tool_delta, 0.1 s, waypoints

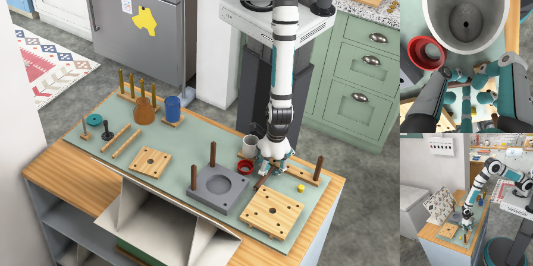R 256 1300 1129, 0 100 1, 97 0 -23, 23, tips 0 -11 140, 26 -9 108, 16 22 108, -13 18 148, -25 -8 109. Base. Camera 1333, 1 71 70, 100 -2 0

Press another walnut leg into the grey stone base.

R500500494500500501499t500501500i500500500m501500500r501498500l499500500 B500500500
